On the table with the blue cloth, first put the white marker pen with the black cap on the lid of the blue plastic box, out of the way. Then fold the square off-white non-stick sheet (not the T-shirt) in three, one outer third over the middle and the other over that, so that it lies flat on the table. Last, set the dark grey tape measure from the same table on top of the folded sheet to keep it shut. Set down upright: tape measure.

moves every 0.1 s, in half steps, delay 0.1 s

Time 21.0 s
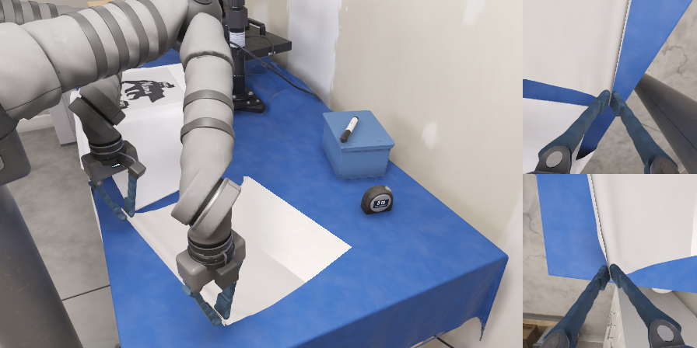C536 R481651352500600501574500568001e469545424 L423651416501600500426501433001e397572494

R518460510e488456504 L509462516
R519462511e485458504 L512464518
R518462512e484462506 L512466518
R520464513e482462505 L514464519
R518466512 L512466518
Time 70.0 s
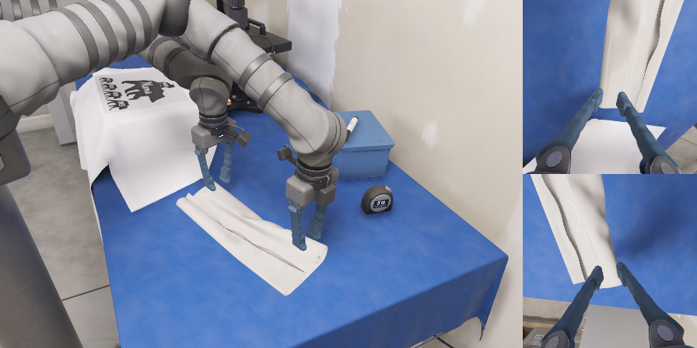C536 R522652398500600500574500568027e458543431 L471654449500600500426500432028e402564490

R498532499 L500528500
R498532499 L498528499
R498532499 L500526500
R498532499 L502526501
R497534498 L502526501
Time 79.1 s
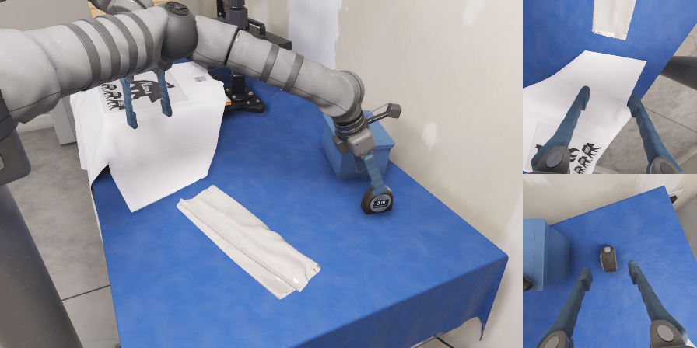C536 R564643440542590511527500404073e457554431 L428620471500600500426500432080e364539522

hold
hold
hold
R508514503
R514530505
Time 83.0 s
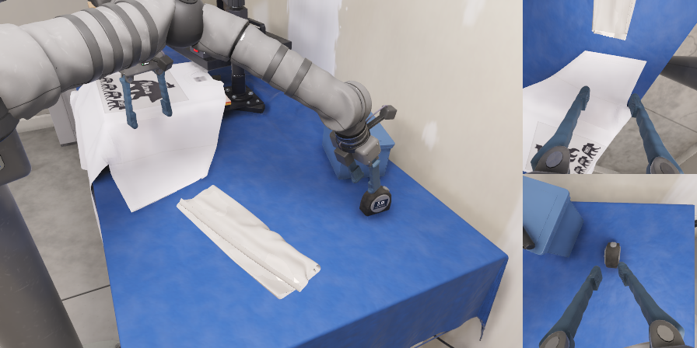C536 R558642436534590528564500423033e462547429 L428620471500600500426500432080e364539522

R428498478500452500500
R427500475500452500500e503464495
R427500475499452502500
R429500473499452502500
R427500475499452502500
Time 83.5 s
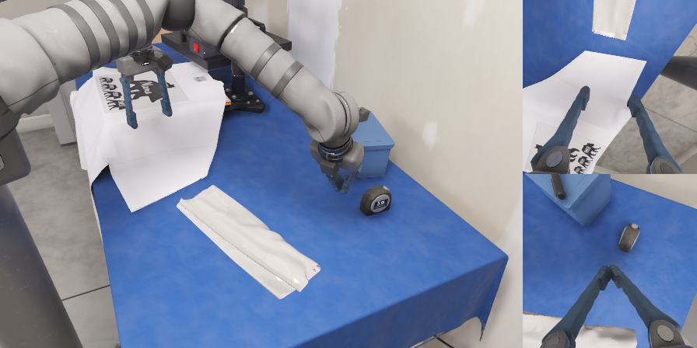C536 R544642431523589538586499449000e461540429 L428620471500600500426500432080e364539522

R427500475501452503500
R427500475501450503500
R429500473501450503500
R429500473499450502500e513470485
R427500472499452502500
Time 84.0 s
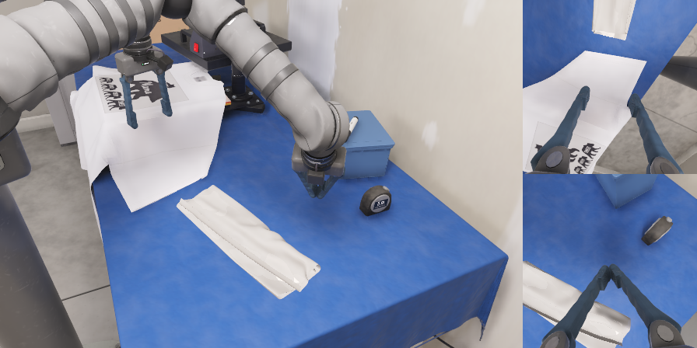C536 R528642426509590543598499482000e462534427 L428620471500600500426500432080e364539522

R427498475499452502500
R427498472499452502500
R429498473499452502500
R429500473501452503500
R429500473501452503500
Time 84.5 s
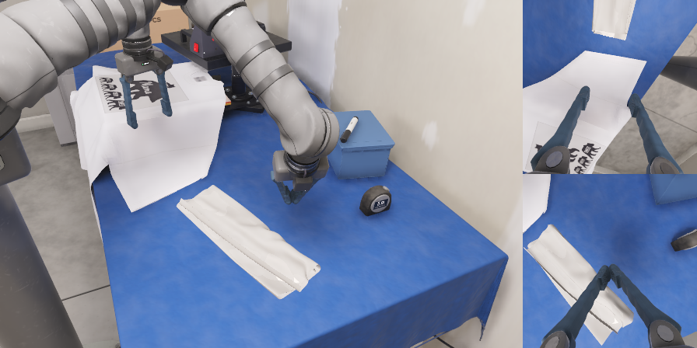C536 R513641421493590543599499516000e463529425 L428620471500600500426500432080e364539522

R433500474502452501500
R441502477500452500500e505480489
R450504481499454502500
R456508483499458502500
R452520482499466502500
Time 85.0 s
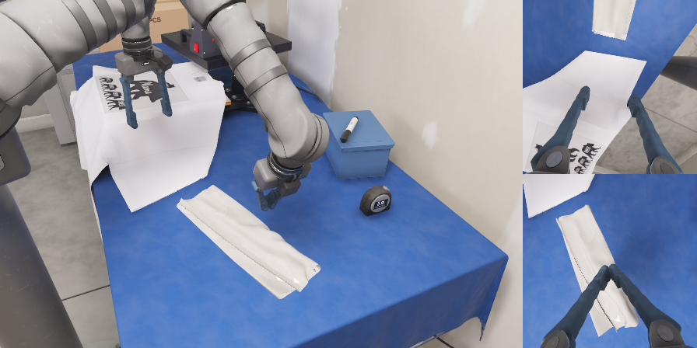C536 R500642416479590539587499549000e464524423 L428620471500600500426500432080e364539522

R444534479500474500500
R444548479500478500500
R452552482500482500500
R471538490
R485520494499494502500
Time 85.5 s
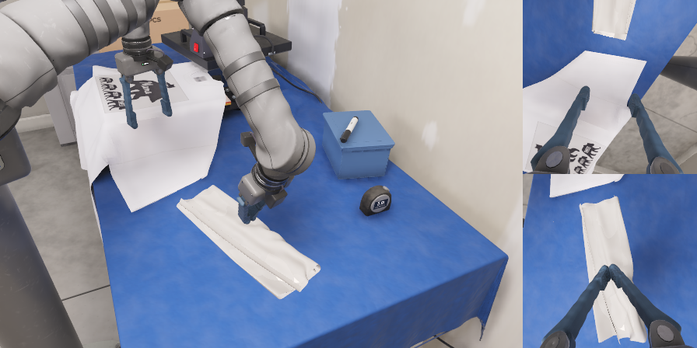C536 R489649412471590534575499566000e464528424 L428620471500600500426500432080e364539522

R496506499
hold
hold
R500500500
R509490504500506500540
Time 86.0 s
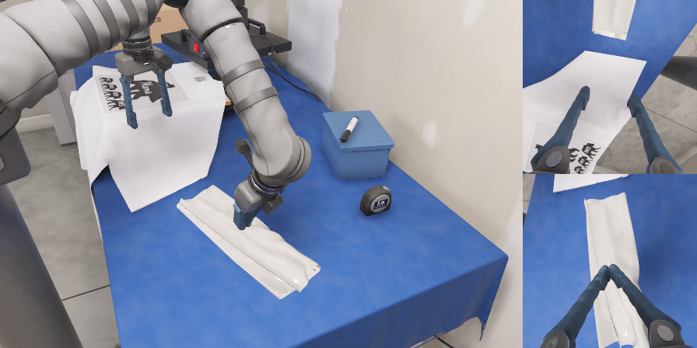C536 R487651411470590532574500568000e464530424 L428620471500600500426500432080e364539522

R526472508500514500540
R549454516501526498540
R573444525501534498540
R577450525500540500540e501476491
R565466522500544500540e498486496
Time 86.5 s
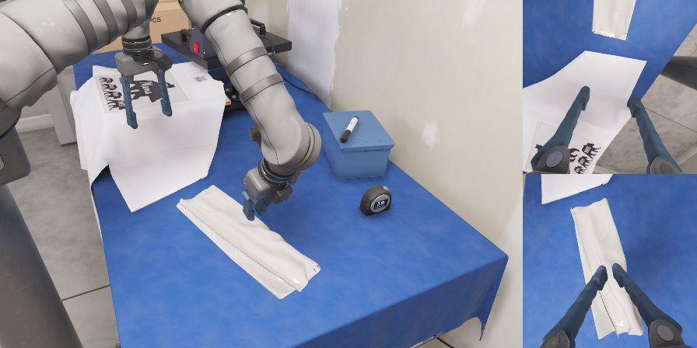C536 R496644414476590537583500556023e464526424 L428620471500600500426500432080e364539522

R549482516500548500537e496496502
R545492516500550500500
R549494516500550500500
R555494518500548500500
R559494520501548498500
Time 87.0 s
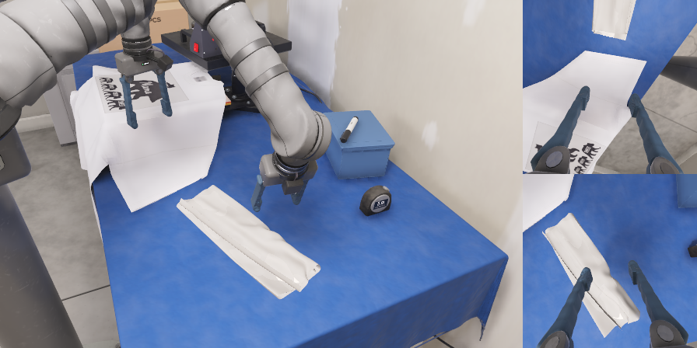C536 R507640418489590542597501524074e463526424 L428620471500600500426500432080e364539522

R561494520501548498500
R560496519501550498500
R563496518500550500500e485516514
R560496519500548500500e485516514
R561496517498548499500e485516514
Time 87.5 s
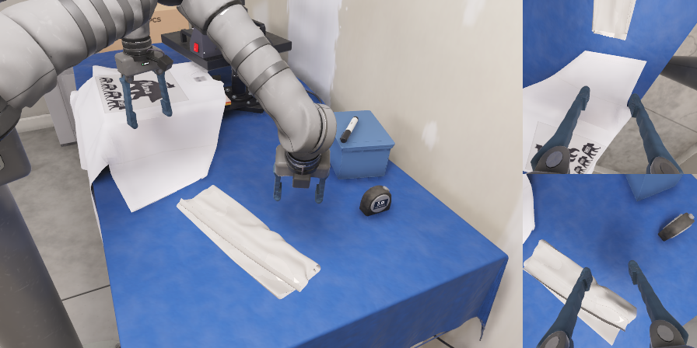C536 R520639422504590544599501489074e461529427 L428620471500600500426500432080e364539522

R560496519499548497500
R561494520499550497500
R561494520501550498500
R560494519500548500500
R560494519501548498500
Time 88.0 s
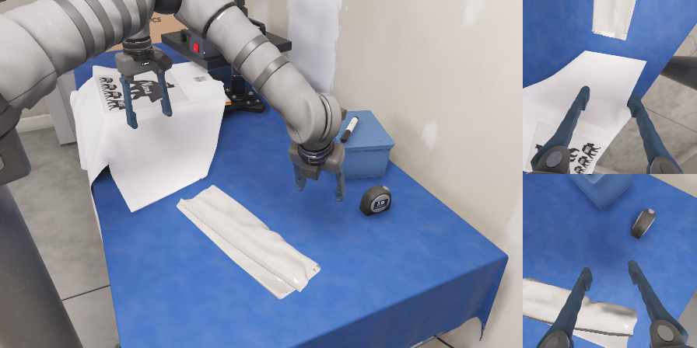C536 R533638425519590539589500455074e457533430 L428620471500600500426500432080e364539522

R561494517501548498500
R561496517501550498500
R561496517500550500500e492520509
R555496515498550499500e490520508
R549496514498548499500e489520509
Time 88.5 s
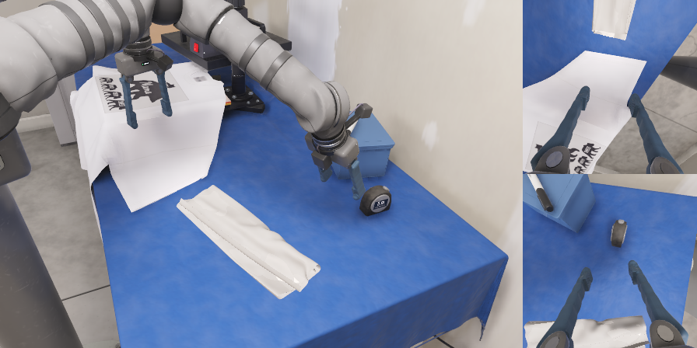C536 R545638429531590530569501427074e455539432 L428620471500600500426500432080e364539522

R543498515499548497500e489522509
R540502515501544498500
R546510521501534498500
R556518531501520498500
R559530538
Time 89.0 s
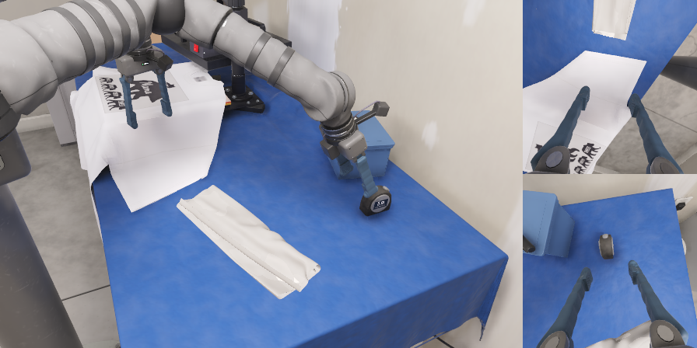C536 R555638432539590519543500410074e454543433 L428620471500600500426500432080e364539522

R554536541
R540532534
hold
R509508508
hold
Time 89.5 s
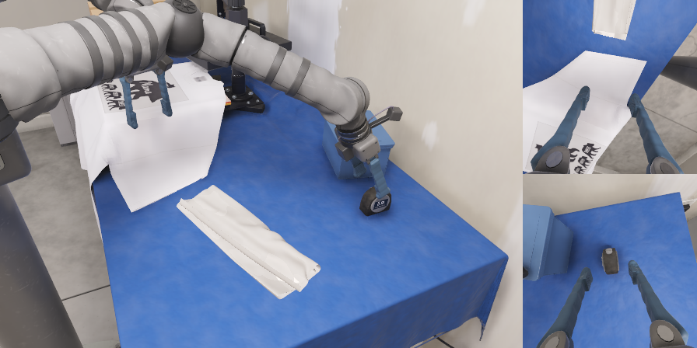C536 R564644439540590518541500409074e461552429 L428620471500600500426500432080e364539522

hold
R500502500
R502504501
R508516503
R515532506
R519544508
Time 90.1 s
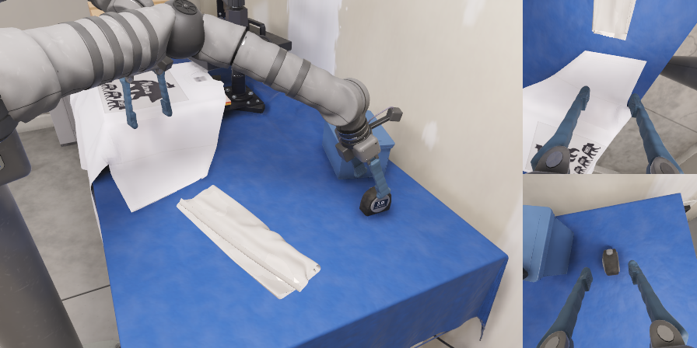C536 R564644439540590519542500409074e461553429 L428620471500600500426500432080e364539522

R522550510
R522550510
R522550510
R522550510
R519546511
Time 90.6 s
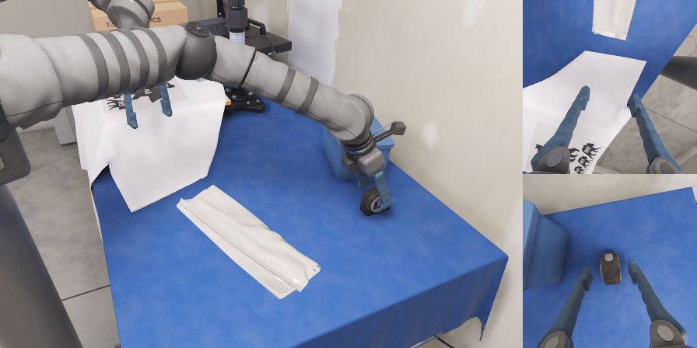C536 R569654441540590518541500409074e466562425 L428620471500600500426500432080e364539522

R514532507
hold
hold
hold
hold
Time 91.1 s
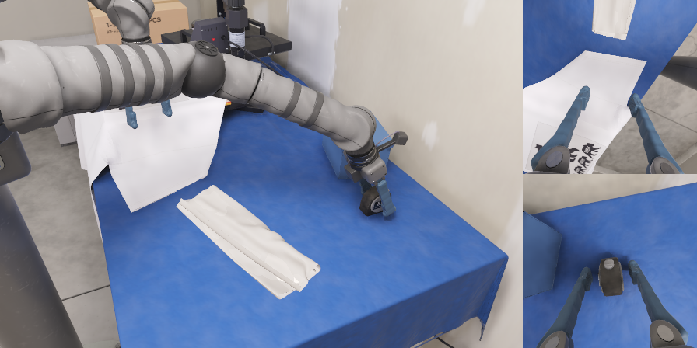C536 R571660443540590518542500409074e470568421 L428620471500600500426500432080e364539522

R500500500500500500460
R500500500500500500460
R500500500500500500460
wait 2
R500500500500500500460
R500500500500500500466
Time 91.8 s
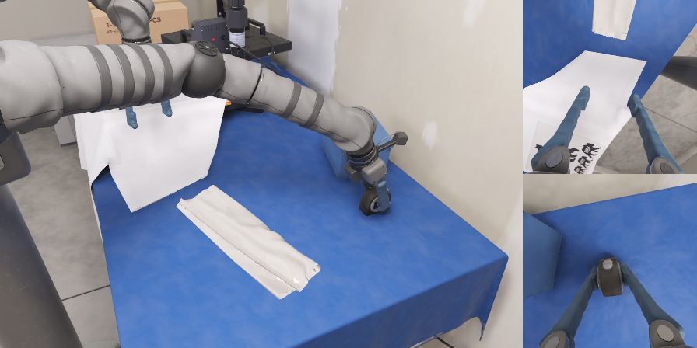C536 R571661442540590518542500409034e470568421 L428620471500600500426500432080e364539522

hold
hold
hold
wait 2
R497482498500496500500
R493462496500492500500e497460512
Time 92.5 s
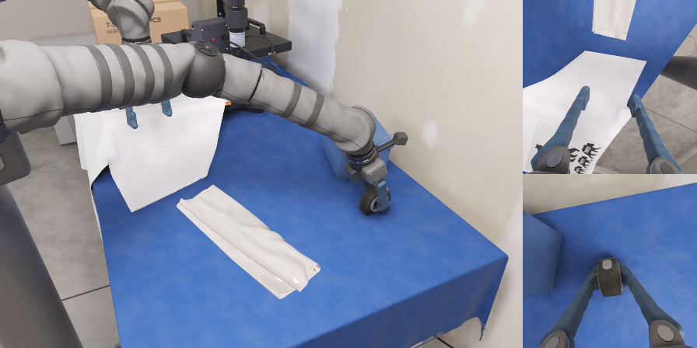C536 R571661442540590518542500409030e470568421 L428620471500600500426500432080e364539522

R492440494500490500500
R490430493500488500500
R491434492499488502500
R491442492499488502500
R494462494
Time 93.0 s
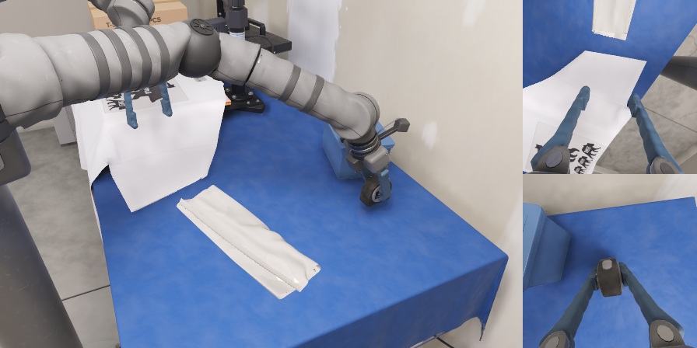C536 R570650441539590521548500412030e468558424 L428620471500600500426500432080e364539522

hold
hold
hold
R491496496500494500500
R478496493500486500500
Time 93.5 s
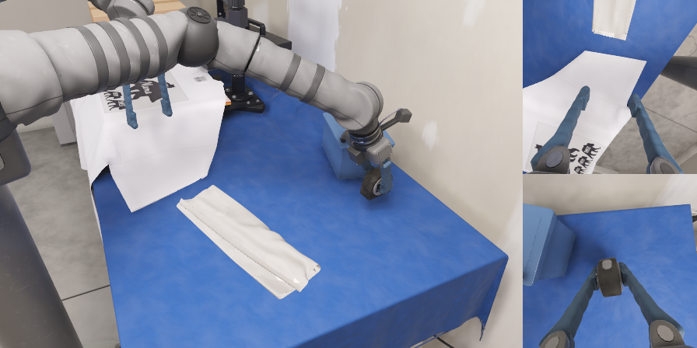C536 R569646441538590522551500414030e467555425 L428620471500600500426500432080e364539522

R462496489500476500500
R448498484500468500500
R437498479500460500500e487456508
R430496475500456500500e492454504
R427496475499454502500e494456501
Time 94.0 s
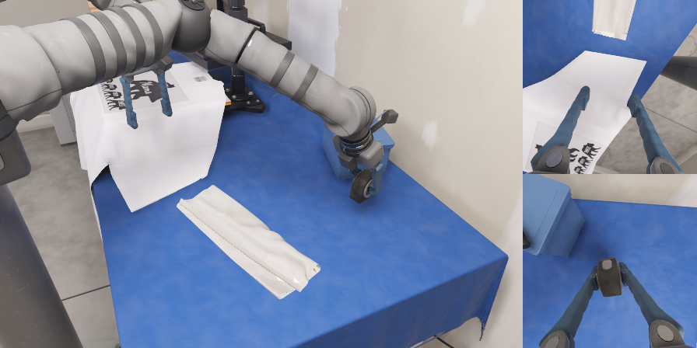C536 R560645437533590530567500426030e465549427 L428620471500600500426500432080e364539522

R426498474499452502500e497462501
R425498476499452502500e499464497
R424498473499452502500
R423496475499452502500
R426496474501452503500
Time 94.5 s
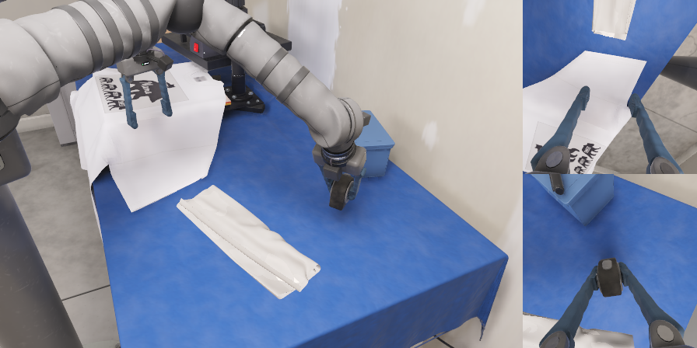C536 R544645432522590538588499453030e464541427 L428620471500600500426500432080e364539522

R426498474501452503500
R426496474501452503500
R424498473499450502500
R424496473499450502500e509468487
R425498471499452502500e510468485
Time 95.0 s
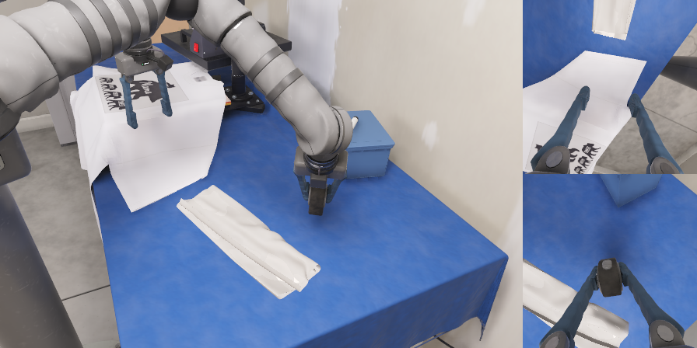C536 R529644427507590543599499485030e464535426 L428620471500600500426500432080e364539522

R425496471501452503500
R425496471499452502500
R425496471500452500500
R425498471499452502500
R425498471501452503500
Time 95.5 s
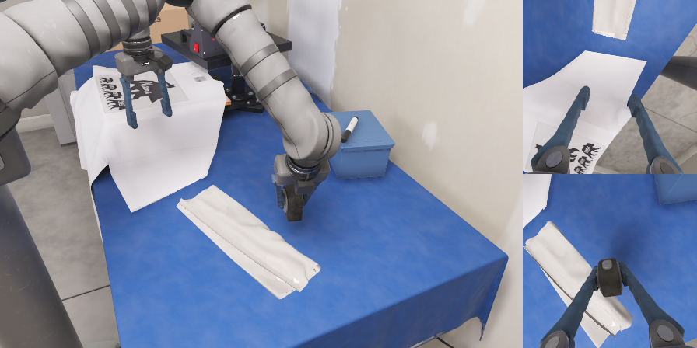C536 R513644421492590543598499520030e465529424 L428620471500600500426500432080e364539522

R431498473501452503500
R437498475500452500500
R447502479500454500500
R454504483500458500500e504490493
R450516481499466502500e503496495
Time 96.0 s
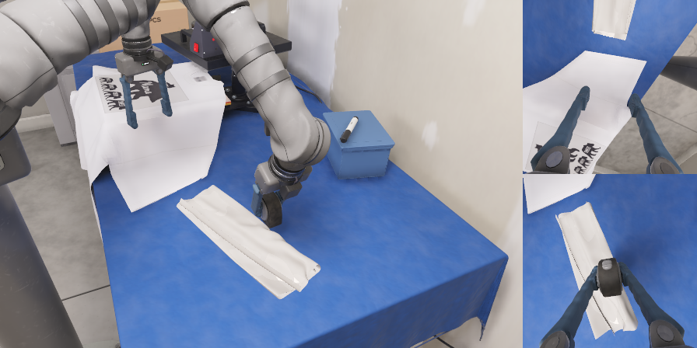C536 R500644416478590538586499552030e465525422 L428620471500600500426500432080e364539522

R444526476499474502500
R439538476499480502500
R448542477500482500500
R464532485
R484518492
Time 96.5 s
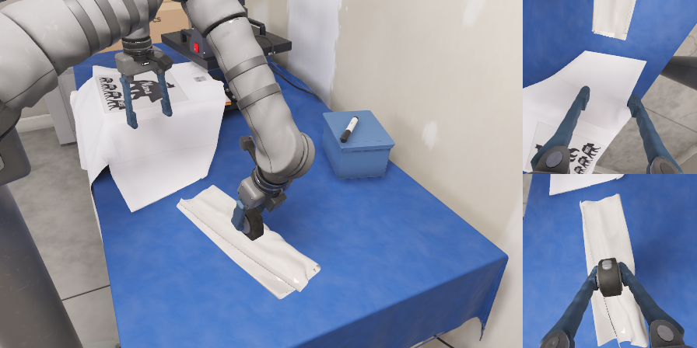C536 R489651412471590533575500566030e466527422 L428620471500600500426500432080e364539522

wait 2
R500498500
hold
R500502500
R500510500
R500516500
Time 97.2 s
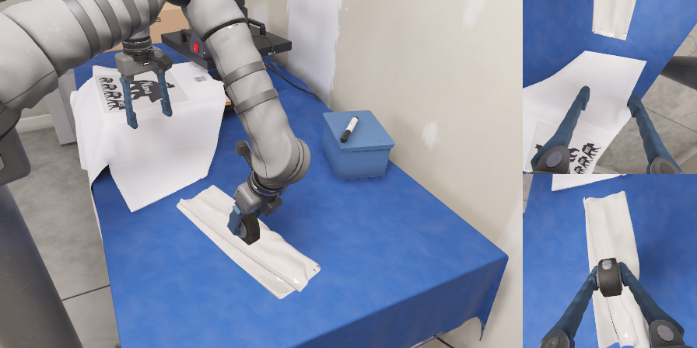C536 R487652411470590532574500567030e466528423 L428620471500600500426500432080e364539522

R500520500
R500520500
R500522500
R500522500
R500522500e500526507
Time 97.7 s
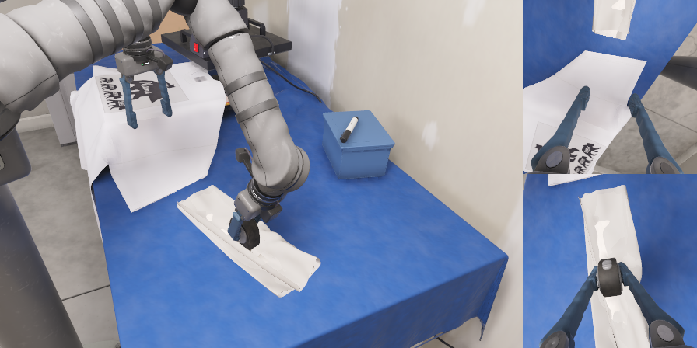C536 R487657411470590533574500567030e467532423 L428620471500600500426500432080e364539522

R500518500e497524508
hold
hold
hold
hold
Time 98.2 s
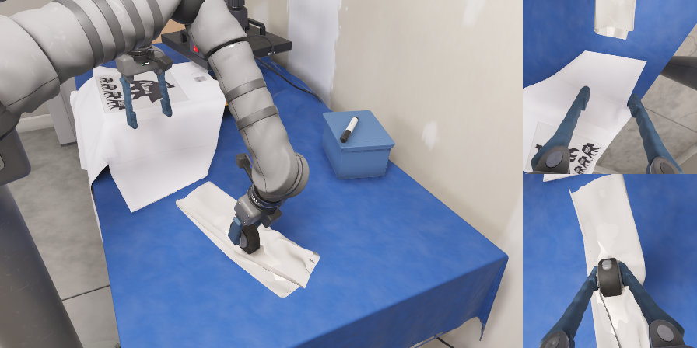C536 R487660411471590533574500567030e467536424 L428620471500600500426500432080e364539522

hold
R500502500500498500525
hold
hold
hold
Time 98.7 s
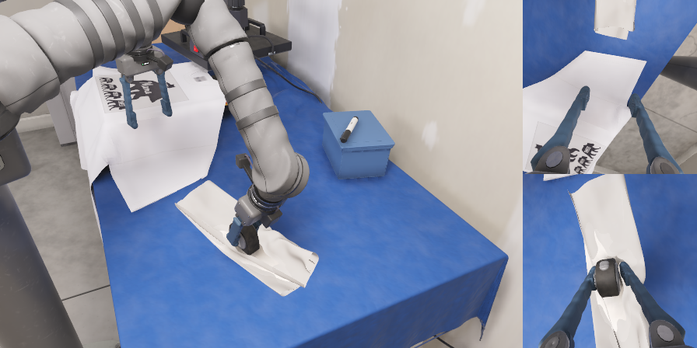C536 R487660411470590532573500568051e467536424 L428620471500600500426500432080e364539522

R500500500
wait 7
R500500500500500500490
R500500500500500500490
R500500500500500500490
hold
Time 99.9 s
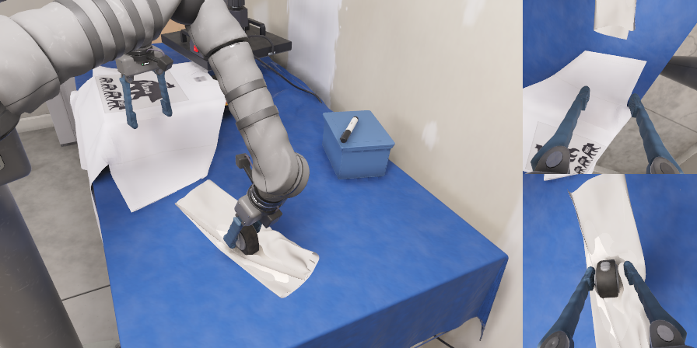C536 R487660411470590532573500568056e467536424 L428620471500600500426500432080e364539522

R500500500500500500490
R500500500500500500460
R500500500500500500460
R500500500500500500463
hold
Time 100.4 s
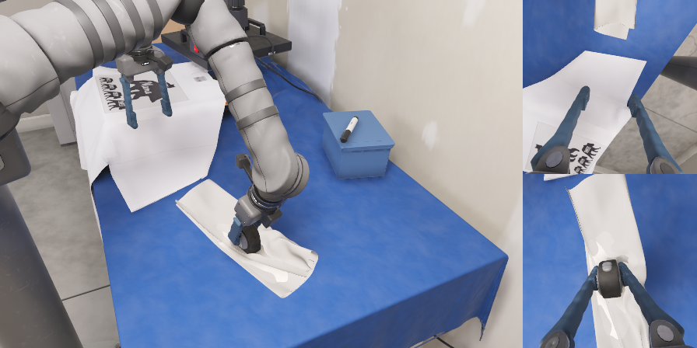C536 R487660411470590532573500568031e467536424 L428620471500600500426500432080e364539522

hold
hold
hold
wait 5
R501484498
R502466497
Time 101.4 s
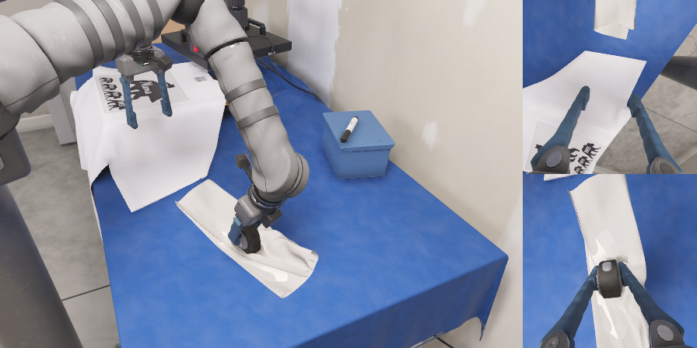C536 R487660411470590532573500568030e467536424 L428620471500600500426500432080e364539522

R504452498
R504446498
R505446496
R505450496
R502466497
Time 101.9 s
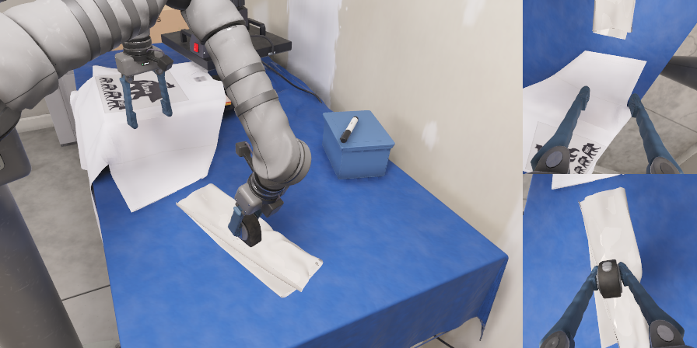C536 R488651410471590532574500568030e465529424 L428620471500600500426500432080e364539522

hold
hold
hold
hold
R520498485
R540500469
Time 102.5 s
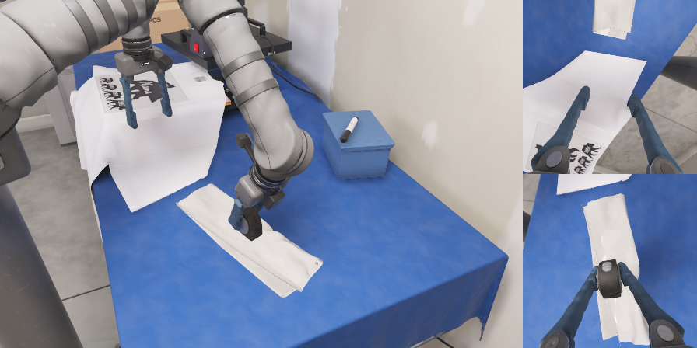C536 R488647410470590532573500568030e464526423 L428620471500600500426500432080e364539522

R559502453e542526473
R565504447e543536476
R567504447e537550481
R566504448e537546477
R556508456
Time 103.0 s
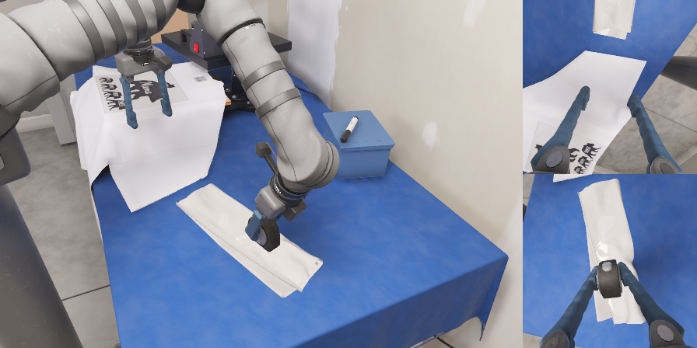C536 R499648402470590532573500568030e472531419 L428620471500600500426500432080e364539522

R542514466
R527520477
R516524487
R510526492
R505528496
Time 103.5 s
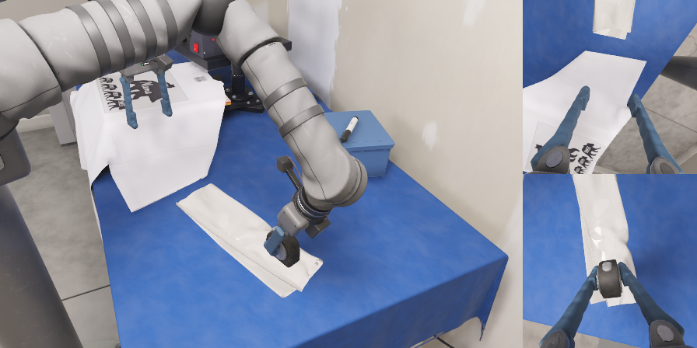C536 R508651395470590532573500568030e478538414 L428620471500600500426500432080e364539522

R503526499
R500528500e498534506
R500528500e493538510
R500526500e492540512
R500518500
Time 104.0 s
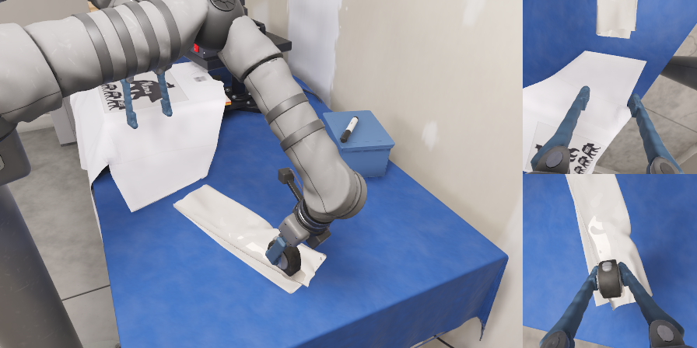C536 R508657394470590532573500568030e479545414 L428620471500600500426500432080e364539522

hold
hold
hold
hold
hold
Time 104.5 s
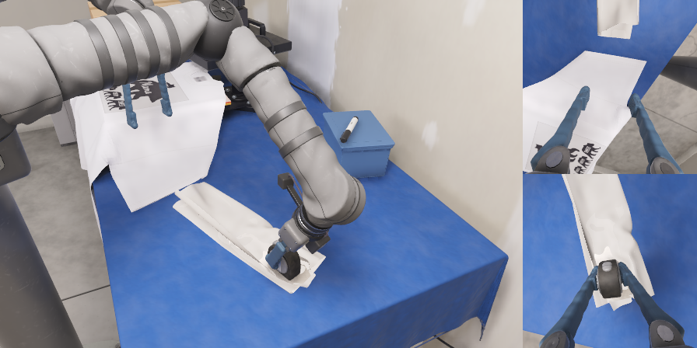C536 R508659394470590532573500568030e478548415 L428620471500600500426500432080e364539522

hold
hold
hold
hold
hold
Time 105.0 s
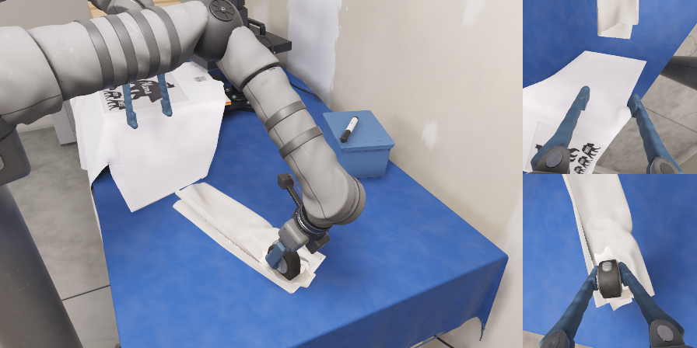C536 R508659394470590532573500568030e478548415 L428620471500600500426500432080e364539522

hold
hold
hold
hold
hold
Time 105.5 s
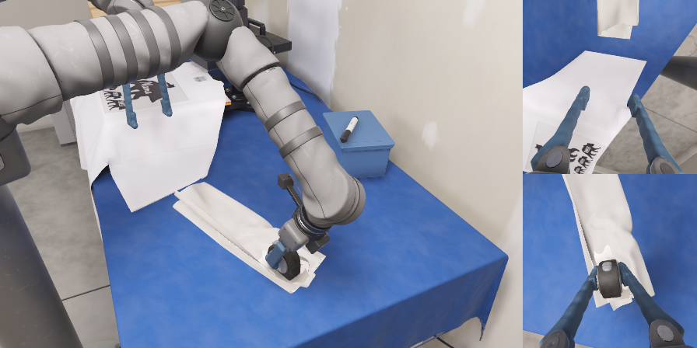C536 R508659394470590532573500568030e478548415 L428620471500600500426500432080e364539522

hold
hold
hold
hold
hold
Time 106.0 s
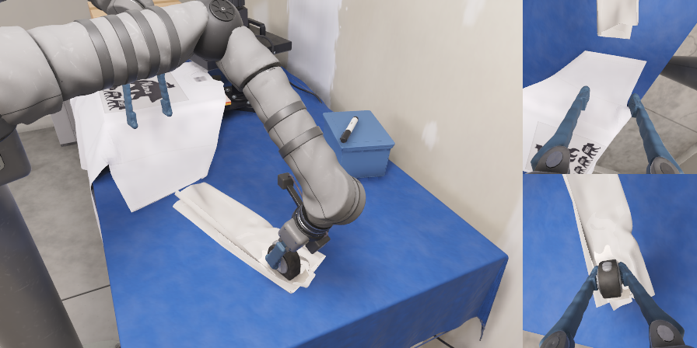C536 R508659394470590532573500568030e478548415 L428620471500600500426500432080e364539522

hold
hold
hold
L502502497500500500460
L516512484500500500460
L532528466500500500460
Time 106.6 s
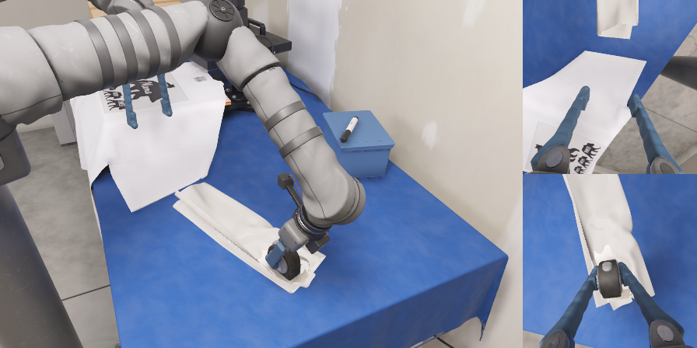C536 R508659394470590532573500568030e478548415 L428620471500600500426500432080e364539522

R500500500 L551546445
L565560428
L574566420500500500471
L573566417e591556436
L568556425e580552438
